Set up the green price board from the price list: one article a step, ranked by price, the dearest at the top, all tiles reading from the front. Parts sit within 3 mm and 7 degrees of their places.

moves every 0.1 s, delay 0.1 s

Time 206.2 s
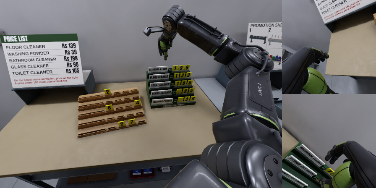C540 R531563404519598510486493599040t515519624i524574625m507574625r490541564l478540559e582543329 L381561274500600499558499419096t515512623i521394624m504394625r487393622l472396602e373550191 E464540

R501496487r500499501
R500498493l500499500
hold
hold
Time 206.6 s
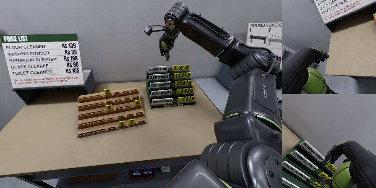C540 R532561398519598510486493599040t515519624i524574625m507574625r490540566l479539559e584544328 L381561274500600499558499419096t515512623i521394624m504394625r487393622l472396602e373550191 E464540

hold
hold
hold
hold
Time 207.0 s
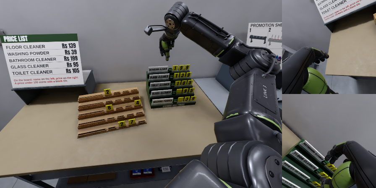C540 R532561398519598509486493599040t515519624i524574625m507574625r490540566l478539559e584544328 L381561274500600499558499419096t515512623i521394624m504394625r487393622l472396602e373550191 E464540

hold
hold
hold
